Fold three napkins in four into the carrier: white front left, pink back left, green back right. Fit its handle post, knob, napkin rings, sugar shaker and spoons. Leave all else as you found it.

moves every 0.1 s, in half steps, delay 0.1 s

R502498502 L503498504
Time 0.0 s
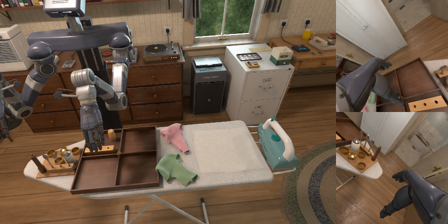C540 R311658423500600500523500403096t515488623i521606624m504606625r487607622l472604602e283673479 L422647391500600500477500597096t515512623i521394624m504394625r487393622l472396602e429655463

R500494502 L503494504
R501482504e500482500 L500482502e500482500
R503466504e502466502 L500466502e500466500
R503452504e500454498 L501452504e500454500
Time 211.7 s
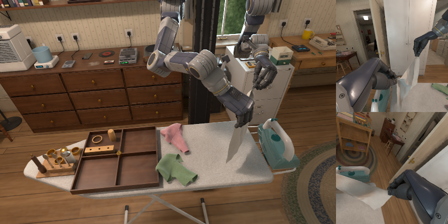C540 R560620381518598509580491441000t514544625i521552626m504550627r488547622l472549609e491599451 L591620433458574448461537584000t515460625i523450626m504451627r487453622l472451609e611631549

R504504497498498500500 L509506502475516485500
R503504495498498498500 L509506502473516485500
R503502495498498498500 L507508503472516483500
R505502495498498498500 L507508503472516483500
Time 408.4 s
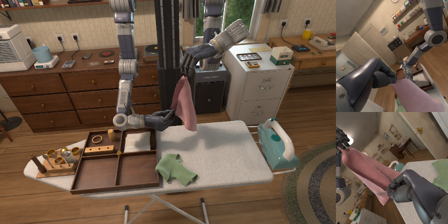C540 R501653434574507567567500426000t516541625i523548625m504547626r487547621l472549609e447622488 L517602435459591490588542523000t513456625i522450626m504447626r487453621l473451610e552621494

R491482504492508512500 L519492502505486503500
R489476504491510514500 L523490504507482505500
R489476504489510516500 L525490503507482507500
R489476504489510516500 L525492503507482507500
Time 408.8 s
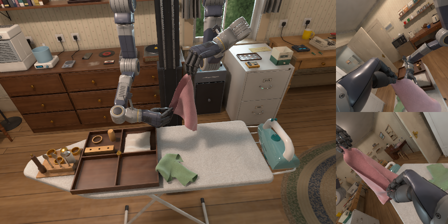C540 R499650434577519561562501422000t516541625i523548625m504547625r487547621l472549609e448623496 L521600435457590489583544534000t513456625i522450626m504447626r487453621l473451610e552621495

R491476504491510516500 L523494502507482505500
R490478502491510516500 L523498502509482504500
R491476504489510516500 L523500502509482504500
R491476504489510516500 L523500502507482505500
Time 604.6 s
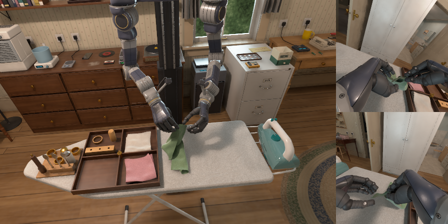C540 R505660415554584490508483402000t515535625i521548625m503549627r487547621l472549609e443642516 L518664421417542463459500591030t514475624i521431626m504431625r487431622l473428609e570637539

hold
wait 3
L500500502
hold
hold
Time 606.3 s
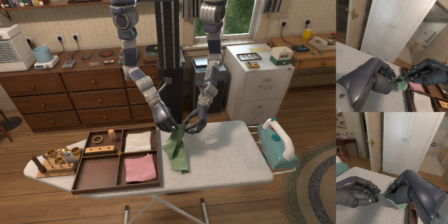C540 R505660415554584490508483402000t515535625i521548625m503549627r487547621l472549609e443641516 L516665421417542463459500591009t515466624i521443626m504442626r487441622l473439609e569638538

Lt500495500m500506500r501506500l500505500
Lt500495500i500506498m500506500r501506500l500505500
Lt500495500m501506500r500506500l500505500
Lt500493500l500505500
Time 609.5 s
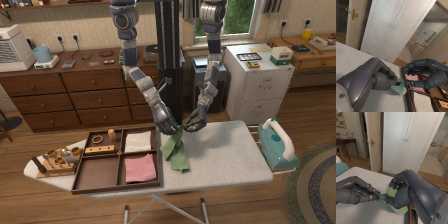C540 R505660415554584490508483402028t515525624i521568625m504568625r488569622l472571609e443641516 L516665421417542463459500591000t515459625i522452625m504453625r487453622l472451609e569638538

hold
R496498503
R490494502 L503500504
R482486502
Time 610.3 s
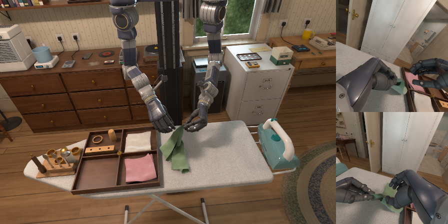C540 R499656415554584489507483402028t515525624i521568625m504568625r488569622l472571609e442641516 L517665421417542463459500591000t515459625i522452625m504453625r487453622l472451609e570637539

R474488505500500498500e480496504 L505494503500500498500
R481494506 L505492505499502496500
R483496507499500496500 L503488505498504492500
R483500507501500496500 L503486504498504488500
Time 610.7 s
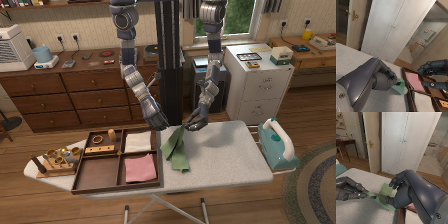C540 R494653416555583490508483402028t515525624i521568625m504568625r488569622l472571609e439641517 L518664421418544463459501591000t515459625i522452625m504453625r487453622l472451609e570637540

R487502507503498495500 L503480504497506486500
R487502507503498495500 L505476505497506486500
R489502508501500494500 L507472503497506486500
R489502508501500494500 L507470503498506488500
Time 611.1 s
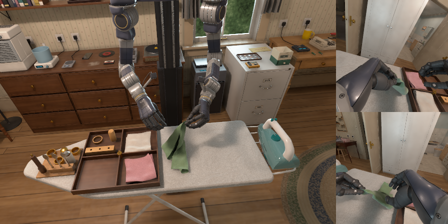C540 R490653417558581491508484402028t515525624i521568625m504568625r488569622l472571609e436640518 L519660422421551465463506593000t515459625i522452625m504453625r487453622l472451609e568637540

R489504508501498496500 L505468505498506488500
R491504508501498496500 L505468505497506486500
R493504507501500494500 L505466505495506487500
R493504507501500494500 L505466505496506489500
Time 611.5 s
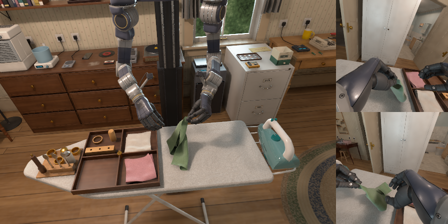C540 R488654418561579493508485402028t515525624i521568625m504568625r488569622l472571609e431639520 L521654423425558468469511594000t515459625i522452625m504453625r487453622l472451609e567637540

R491504508503500495500 L507466505498506488500
R493502507503498495500 L507466505497504486500
R496504509 L507466507495504487500
R496506509500500498500 L505468507496504489500
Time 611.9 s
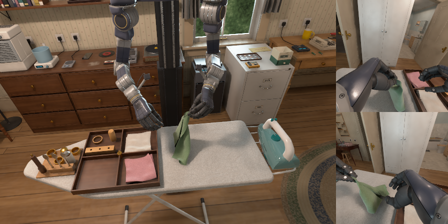C540 R487655420564577494508486401028t515525624i521568625m504568625r488569622l472571609e429638521 L522647423430564470474516595000t515459625i522452625m504453625r487453622l472451609e566638539

R496504509 L505468507494504489500
R494504509 L507468507493504487500
R496504509 L508468509493504487500
R496506509 L508466509492504489500
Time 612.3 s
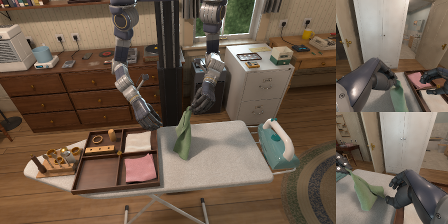C540 R486656421565576494508486401028t515525624i521568625m504568625r488569622l472571609e425637523 L524640424435570469478523595000t515459625i522452625m504453625r487453622l472451609e565638538

R495506507 L510466508491502487500
R497506507 L510466508493502487500
R498506509 L508464509494504489500
R496508509 L508464509492504489500
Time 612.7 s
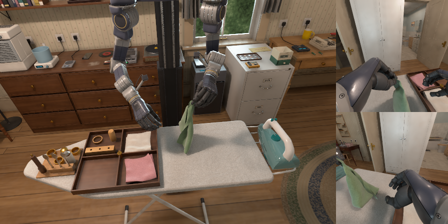C540 R485658422565576494508486401028t515525624i521568625m504568625r488569622l472571609e423636524 L526633426442574466483529594000t515459625i522452625m504453625r487453622l472451609e564639537

R496508509 L510464510491502487500
R498508509 L510464510493502487500
R498508509 L510462510494504489500
R497508507 L510464510494504489500
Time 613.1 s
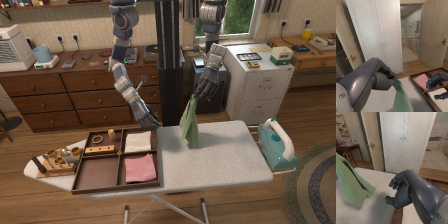C540 R484660424565576494508486401028t515525624i521568625m504568625r488569622l472571609e421634525 L528625427448577463488536592000t514459625i522452625m504453625r487453622l472451609e562640535

R499508506 L510470508494502489500
R499506506 L507480507496502493500
L503488505
L501496504
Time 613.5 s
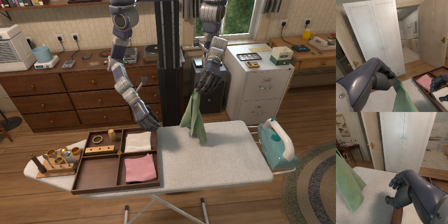C540 R484661425565576494508486401028t515525624i521568625m504568625r488569622l472571609e419633526 L530619429453579461493540591000t514459625i522452625m504453625r487453622l472451609e560640531

hold
hold
hold
hold
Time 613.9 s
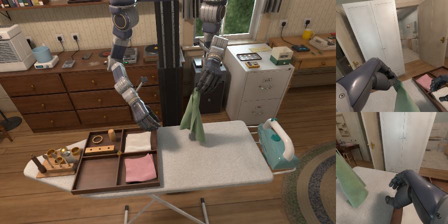C540 R483661425565576494508486401028t515525624i521568625m504568625r488569622l472571609e419633526 L530619429453579461493540591000t514459625i522452625m504453625r487453622l472451609e559641531

hold
R500498502 L500498502
R500488502e495490497 L500488502e506490501
R500472502e495474497 L500472502e507474503
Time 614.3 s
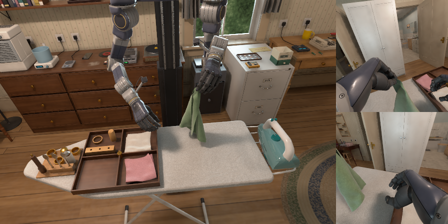C540 R483661425565576494508486401028t515525624i521568625m504568625r488569622l472571609e419633526 L530619429453579461493540591000t514459625i522452625m504453625r487453622l472451609e559641531

R500458502e498462498 L501458504e500462500
R501450504e502460500 L501450504e493460495
R501448504e502460500 L500448502e492460489
R500454502e502460498 L500454502e497460495
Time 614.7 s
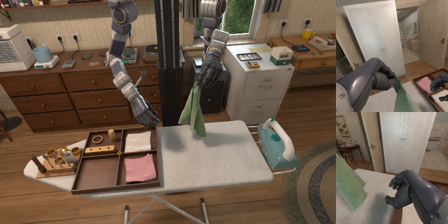C540 R483653425565576494508486401028t515525624i521568625m504568625r488569622l472571609e419626526 L530610429453579461493540591000t514459625i522452625m504453625r487453622l472451609e559633530

R500464502e500460498 L500462502e503458505
R502478502e498464498 L500476502e511460516
Le509480513
hold
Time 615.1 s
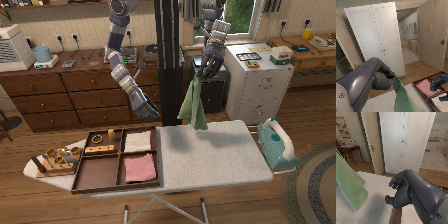C540 R484645425565576494508486401028t515525624i521568625m504568625r488569622l472571609e419617526 L531602429453579461493540591000t514459625i522452625m504453625r487453622l472451609e560624530

hold
L500498502
hold
hold
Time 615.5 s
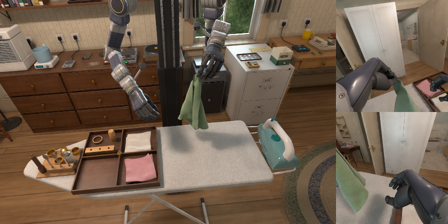C540 R484645425565576494508486401028t515525624i521568625m504568625r488569622l472571609e419617526 L530602429453579461493540591000t514459625i522452625m504453625r487453622l472451609e560624531

hold
hold
hold
hold
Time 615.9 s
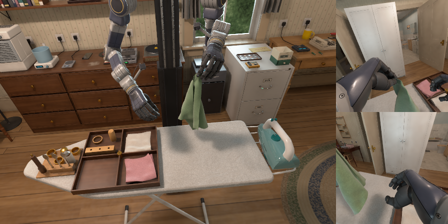C540 R484645425565576494508486401028t515525624i521568625m504568625r488569622l472571609e419617526 L531602429453579461493540591000t514459625i522452625m504453625r487453622l472451609e560624531

hold
hold
hold
hold
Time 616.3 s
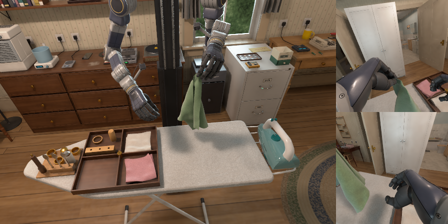C540 R484645425565576494508486401028t515525624i521568625m504568625r488569622l472571609e419617526 L530602429453579461493540591000t514459625i522452625m504453625r487453622l472451609e560624531

hold
hold
hold
hold
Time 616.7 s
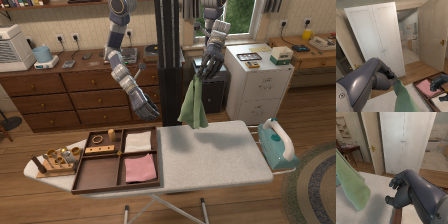C540 R484645425565576494508486401028t515525624i521568625m504568625r488569622l472571609e419617526 L531602429453579461493540591000t514459625i522452625m504453625r487453622l472451609e560624531

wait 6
R499500504 L498498502498504498500
R499500504500500498500 L498498502497508496500
R497500505 L497500505497514496500
R495502505502500498500 L495500505495520497500
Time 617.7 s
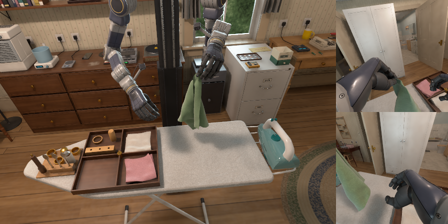C540 R483645425565576494507486401028t515525624i521568625m504568625r488569622l472571609e418616526 L530602429453579462496541591000t514459625i522452625m504453625r487453622l472451609e560624530

R495504505501500496500 L495500505495520495500
R497504505499498496500 L495498503497520495500
R497502505 L493500504497520496500
R495502505500500498500 L493500504497520496500
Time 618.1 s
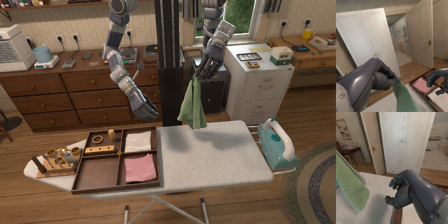C540 R483646426567574495508486401028t515525624i521568625m504568625r488569622l472571609e417615527 L529602430450580467511544589000t514459625i522452625m504452626r487453622l472451609e556625527

R495504505501500496500 L495498505495520495500
R495504505 L495498505495520495500
R497502505499500496500 L495498505497520495500
R497502505 L495500505497520496500
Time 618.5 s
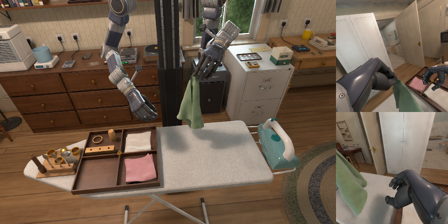C540 R481647426569573495508486401028t515525624i521568625m504568625r488569622l472571609e415615527 L527602430448581472526546585000t514459625i522452625m504452626r487453622l472451609e553625522

R495504505502500498500 L495500505497522496500
R497504507502500498500 L495500505497522495500
R497504507499498496500 L495498503497520495500
R497502505 L493500504497520495500
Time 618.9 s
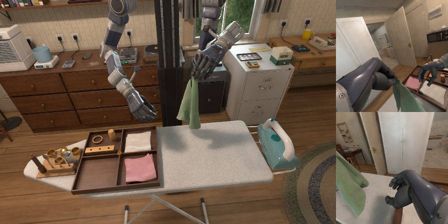C540 R480648427570571495507487401028t515525624i521568625m504568625r488569622l472571609e414614528 L526602431447582479541546579000t514458624i522452625m504452626r487453622l472451609e548625514

R497502505500500498500 L493498505495520495500
R495504505501500496500 L495498505495520497500
R495504507 L495500505497520496500
R497502507500500498500 L495500505497520495500t503482493
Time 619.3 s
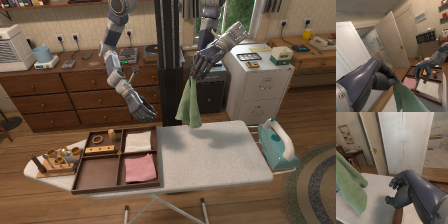C540 R479649428572569496508486401028t515525624i521568625m504568625r488569622l472571609e413613528 L524602431447584485554547570000t514458624i522452625m504452626r487453622l472451609e545624507

R497502505499500496500 L495498503497520495500
R497504505 L495498503497520496500
R497504505500500498500 L493498505495520497500
R497502505500500498500 L495500505495520495500
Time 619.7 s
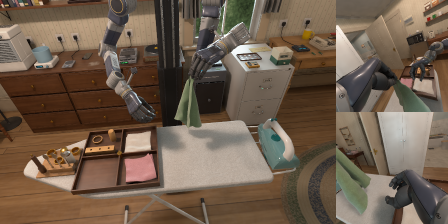C540 R479649428574567496507486401028t515525624i521568625m504568625r488569622l472571609e412612529 L523603432448585491566546560000t514458624i522452625m504451626r487453622l472451609e543622501

R497502505501500496500 L495500503497520495500
R497504505 L495498503497520495500
R497502505500498498500 L495498505495520495500e509494476
R497502505499498496500 L493500505495520497500e518498480
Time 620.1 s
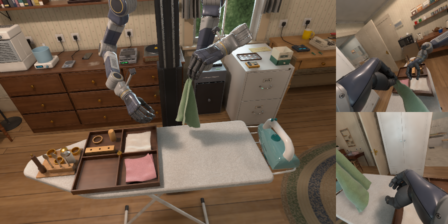C540 R478650429575566496507486401028t515525624i521568625m504568625r488569622l472571609e412612530 L521603433451587496576545547000t514458624i522452625m504451626r487453622l472451609e542620495

R495504505 L493500505497520496500e517496480
R497502505500500498500 L493498505497520496500e515494481
R499502504500500498500 L495498505497516496500e513494485
R499502504 L496500503497512496500
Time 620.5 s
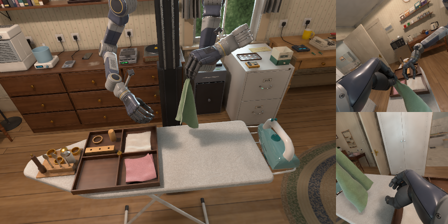C540 R477651429577564497508486401028t515525624i521568625m504568625r488569622l472571609e413612530 L520603433453588501584544533000t513458624i522452625m504451626r487453622l472451609e546620491

hold
hold
hold
hold
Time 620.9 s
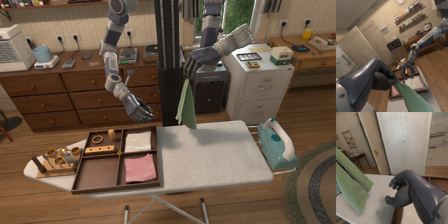C540 R476651430577564497507486401028t515525624i521568625m504568625r488569622l472571609e413612531 L519603433455589503586543528000t513458624i522452625m504451626r487453622l472451609e547619489

hold
hold
hold
hold
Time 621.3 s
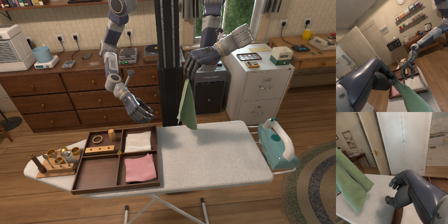C540 R477651430577564497507486401028t515525624i521568625m504568625r488569622l472571609e413612531 L519603433455589503586543528000t513458624i522452625m504451626r487453622l472451609e547619489

hold
hold
hold
hold
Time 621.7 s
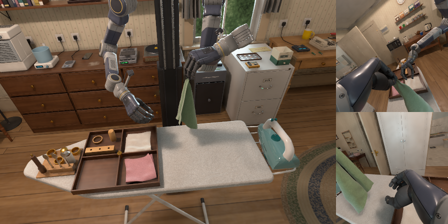C540 R477651430577564497507486401028t515525624i521568625m504568625r488569622l472571609e413612531 L519603433455589503586543529000t513458624i522452625m504451626r487453622l472451609e547619489

hold
hold
hold
hold
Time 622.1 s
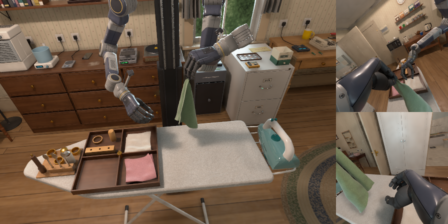C540 R477651430577564497507486401028t515525624i521568625m504568625r488569622l472571609e413612531 L519603433455589503586543529000t513458624i522452625m504451626r487453622l472451609e547619489

hold
hold
hold
hold
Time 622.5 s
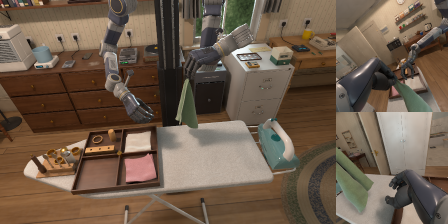C540 R477651430577564497507486401028t515525624i521568625m504568625r488569622l472571609e413612531 L519603433455589503586543529000t513458624i522452625m504451626r487453622l472451609e547619489

hold
hold
hold
hold
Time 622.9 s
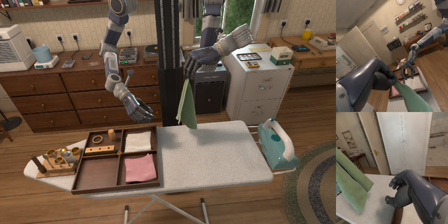C540 R477651430577564497507486401028t515525624i521568625m504568625r488569622l472571609e413612531 L519603433455589503586543529000t513458624i522452625m504451626r487453622l472451609e547619489

hold
hold
hold
hold
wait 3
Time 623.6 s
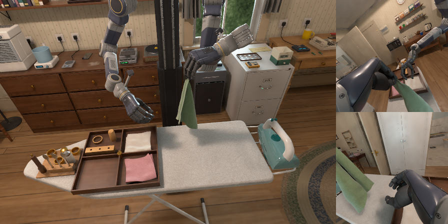C540 R477651430577564497507486401028t515525624i521568625m504568625r488569622l472571609e413612531 L519603433455589503586543529000t513458624i522452625m504451626r487453622l472451609e547619489

hold
hold
hold
hold
Re513506502
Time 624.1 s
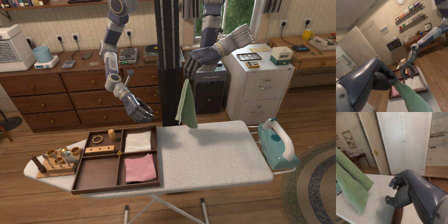C540 R477651430577564497507486401028t515525624i521568625m504568625r488569622l472571609e413612531 L519603433455589503586543529000t513458624i522452625m504451626r487453622l472451609e547619489

Re538518509
Re556524513
Re559524511 L503498504
Re558520507
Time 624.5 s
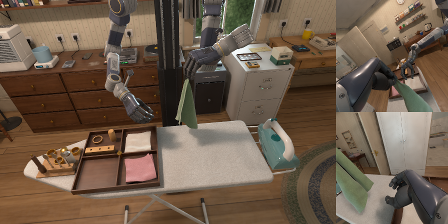C540 R476651430577564497507486401028t515525624i521568625m504568625r488569622l472571609e420615533 L519603433455589503586543529000t513458624i522452625m504451626r487453622l472451609e547619489

Re558518503
Re553516500
Re548512497
Re546510495
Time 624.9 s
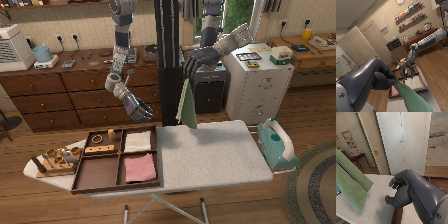C540 R477651430577564497507486401028t515525624i521568625m504568625r488569622l472571609e432619534 L519603434455589503586543529000t513458624i522452625m504451626r487453622l472451609e547619489

Re542510494
Re538508495
Re535506493
Re533504491
